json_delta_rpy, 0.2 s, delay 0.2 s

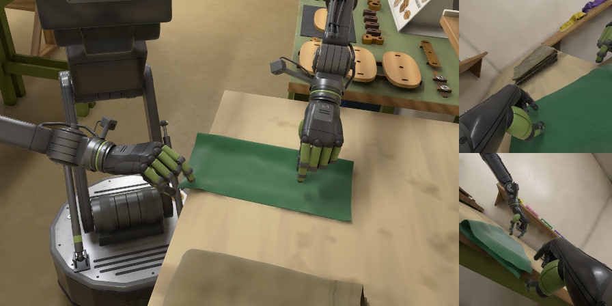R 446 72 807, 42 64 -64, 35 54 77, 27, tips 15 18 124, 15 76 125, 6 44 75, -10 40 66, -21 39 60. L 502 298 837, 18 -18 -97, -87 43 -24, 14, tips 15 -26 125, 15 -67 125, 6 -44 74, -10 -40 66, -21 -39 60. Base. Camera 1055 -70 1383, -73 29 -62, 32 95 6

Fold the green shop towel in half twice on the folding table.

{"right": {"position": {"x": 3.1, "y": 4.7, "z": -0.4}}, "left": {"position": {"x": -9.7, "y": -7.1, "z": 2.8}}}
